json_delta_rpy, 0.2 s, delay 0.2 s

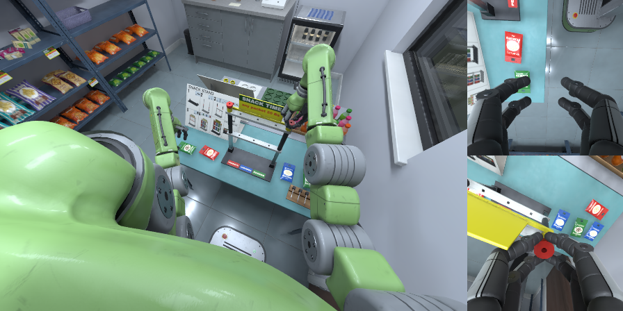R 617 -13 416, -1 0 -100, 45 -89 0, 1, tips 19 -10 145, 18 7 146, -18 6 146, -18 -7 147. L 405 463 288, 0 0 -100, -100 0 0, 45, tips 18 31 146, 18 -30 146, -18 -30 146, -18 30 146. Base. Camera 97 28 916, 47 21 -86, 40 -92 0

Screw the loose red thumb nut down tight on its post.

{"right": {"grip": 0.12, "thumb": {"thumb_x": 0.4, "thumb_y": -10.2, "thumb_z": 2.2}, "index": {"index_x": 0.0, "index_y": 18.9, "index_z": 4.2}, "middle": {"middle_x": 0.0, "middle_y": 17.4, "middle_z": 4.2}, "ring": {"ring_x": 0.0, "ring_y": -18.7, "ring_z": 4.5}}}
